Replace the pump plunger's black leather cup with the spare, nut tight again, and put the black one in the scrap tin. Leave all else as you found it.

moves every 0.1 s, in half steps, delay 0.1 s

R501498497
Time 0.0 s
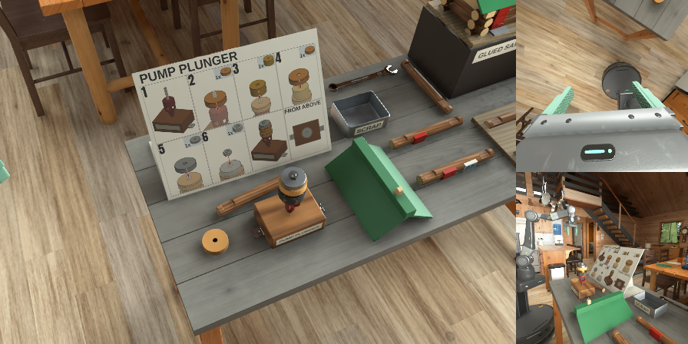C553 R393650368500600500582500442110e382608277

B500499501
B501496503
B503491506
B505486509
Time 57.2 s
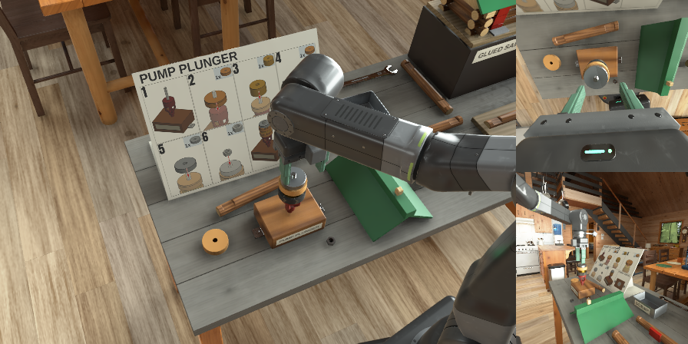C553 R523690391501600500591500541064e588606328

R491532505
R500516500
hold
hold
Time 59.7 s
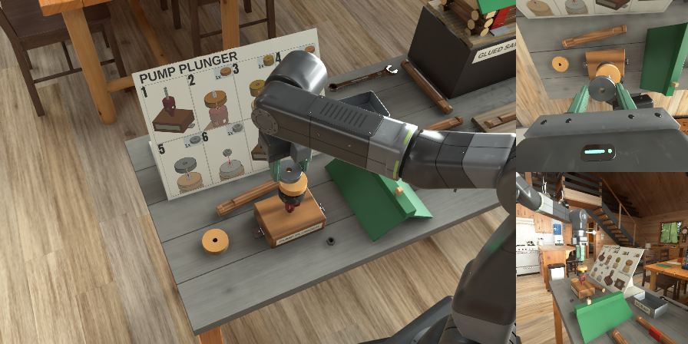C553 R516687388500600500591500541049e584606329

R422508423
R422518423
R424532427
R432552434
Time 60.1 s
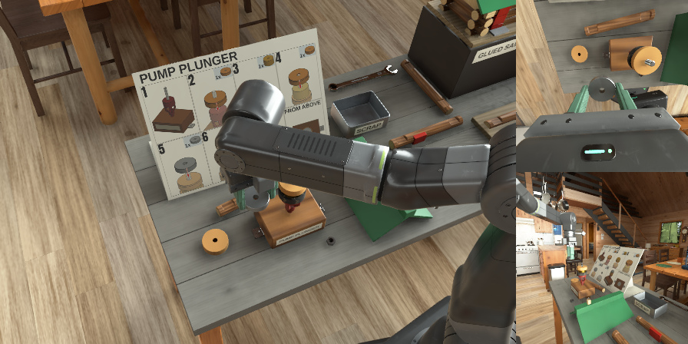C553 R500689373501600500591499541049e577608328

R442570444
R459588460
R475602474
R492610488
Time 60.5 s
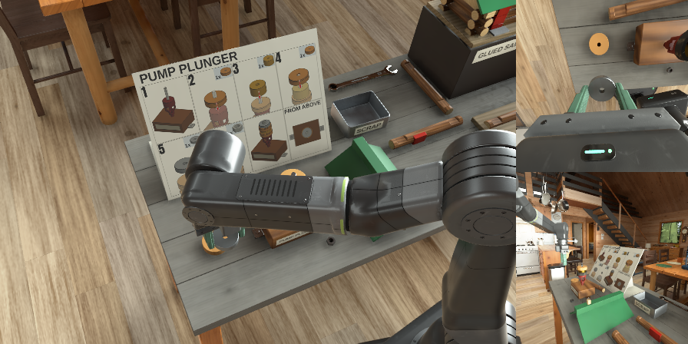C553 R487704361501600500591499541049e566611327

R499608498
R503600501
R504584500
R504558500
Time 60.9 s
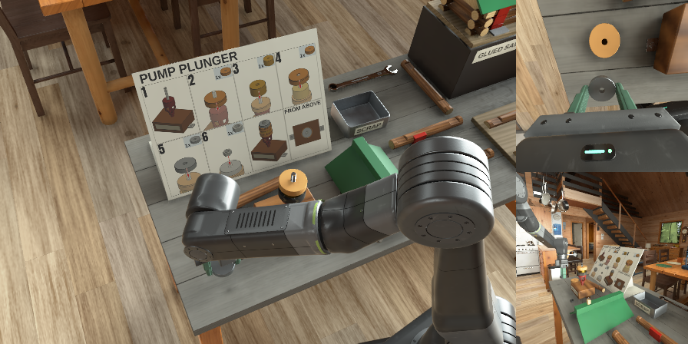C553 R485727359501600500591499541049e555615329

R503534501501500502515
R503516501
hold
hold
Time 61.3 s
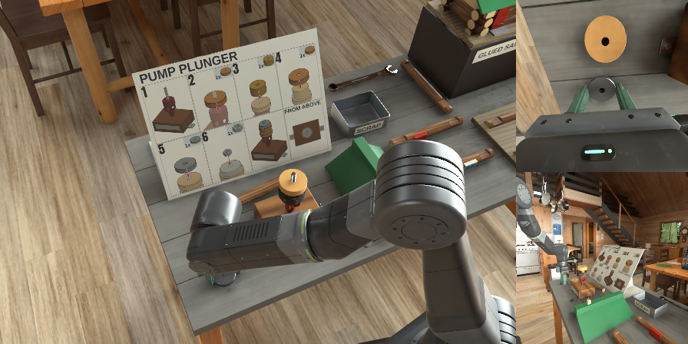C553 R485736359500600500591500541051e550618330

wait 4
R503498501
hold
hold
R503486501
R503468501
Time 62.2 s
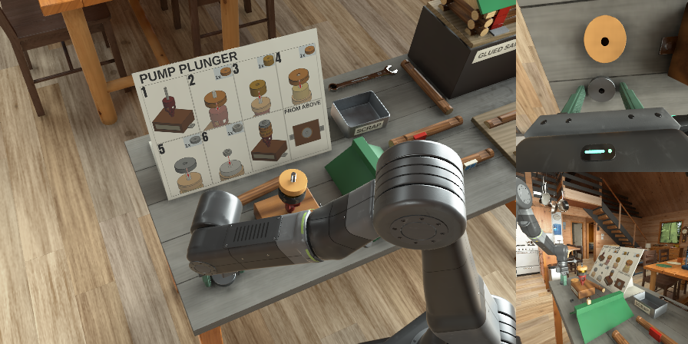C553 R485736359500600500591500541064e550618330

R503442501
R502420499500500500507
R504404500
R505396502
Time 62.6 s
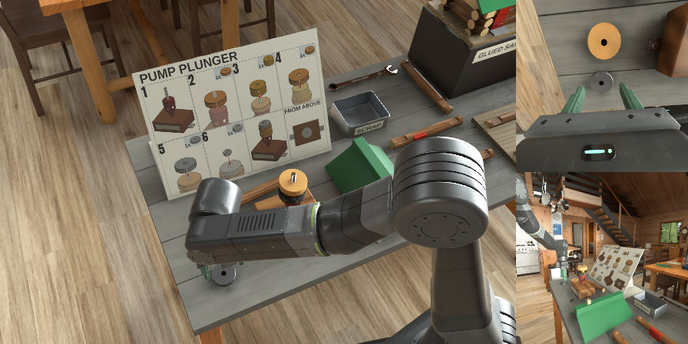C553 R486725359500600500591500541064e556615329

R512394510
R522398520
R538408534
R552422548
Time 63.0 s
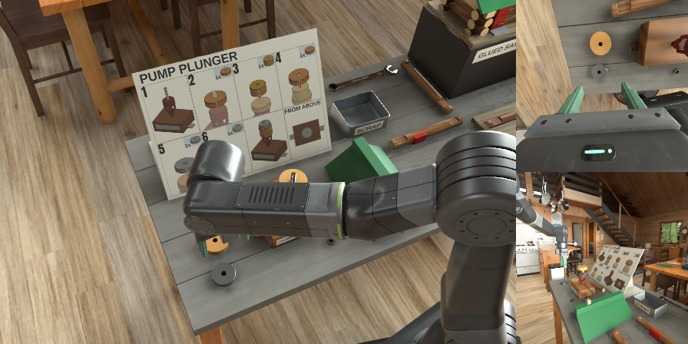C553 R489700362500600500591500541071e570609327

R565442561
R573460568
R577474570
R578486572
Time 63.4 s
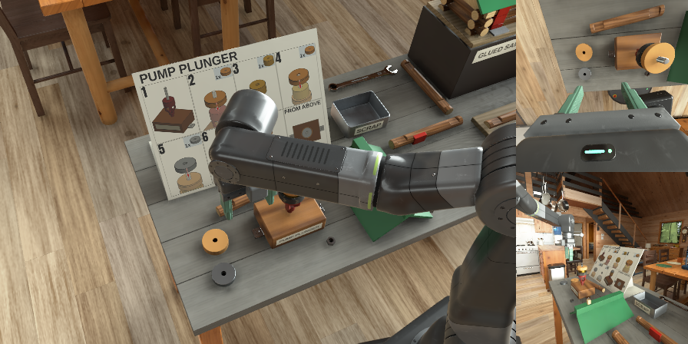C553 R501690374500600500591500541071e578607328

R579498574
R575510571
R553536549
R528560524
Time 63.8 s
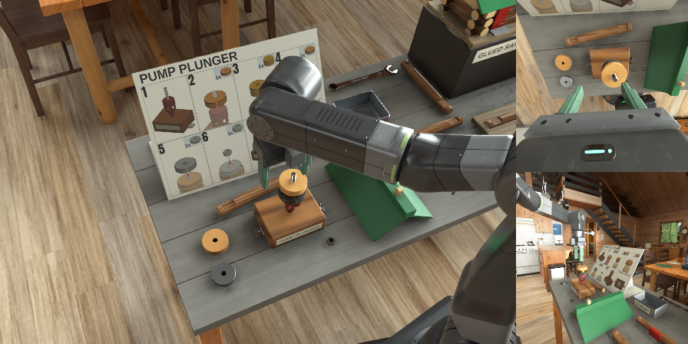C553 R517689389500600500591500541071e584606330

R509558509
R504538503
R502516499
hold
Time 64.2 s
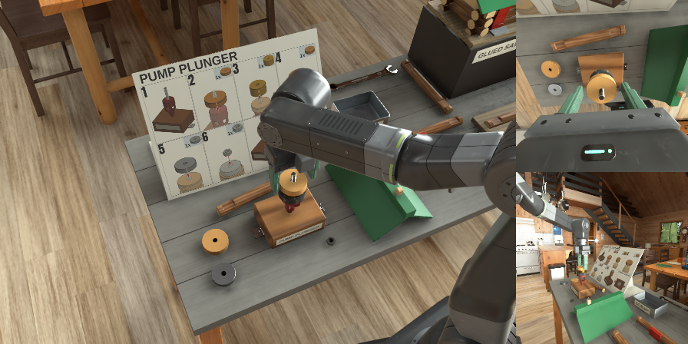C553 R521700393500600500591500541071e582607332

R499500498
R500500500500500500470
hold
hold
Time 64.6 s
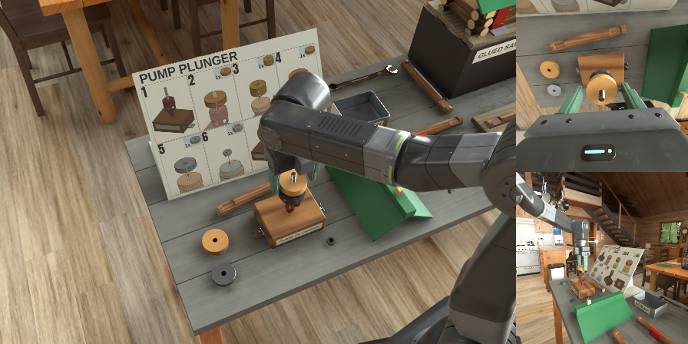C553 R521700393500600500591500541071e582607332

hold
hold
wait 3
R502490499
R502478499
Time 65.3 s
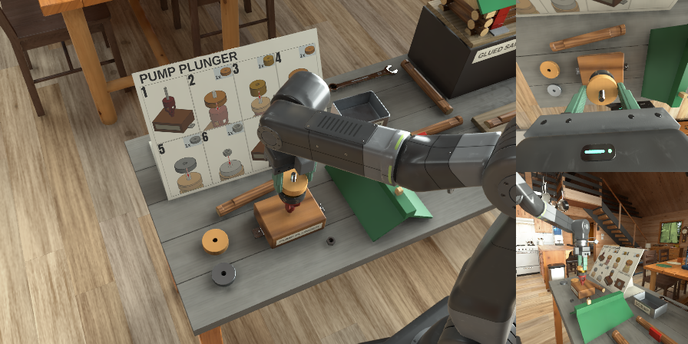C553 R521700393500600500591500541056e582607332

R502462499
R502452499
R502458499
R502472499
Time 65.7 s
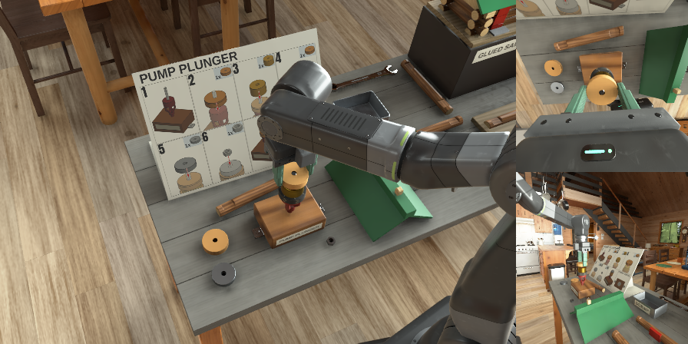C553 R521693393500600500591500541056e584607331

R502486499
hold
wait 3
R499500498
hold
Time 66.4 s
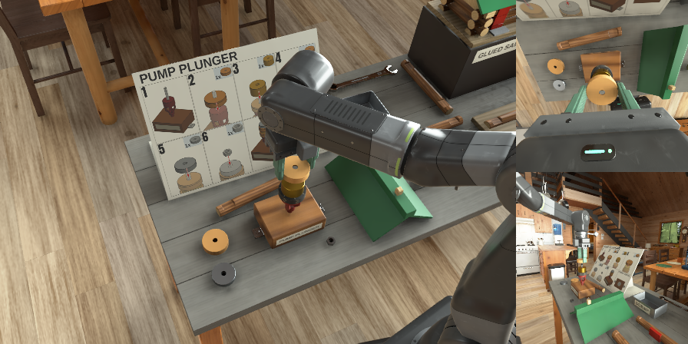C553 R521690393500600500591500541056e585606330

hold
hold
R498492492
R493484479
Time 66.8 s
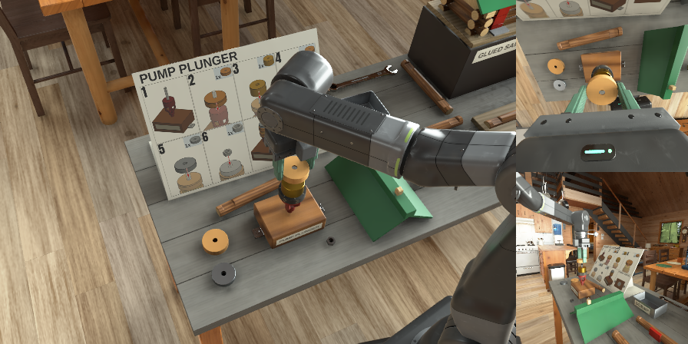C553 R520690392500600500591500541056e584606330

R481484451
R471494427
R465512410
R464532408
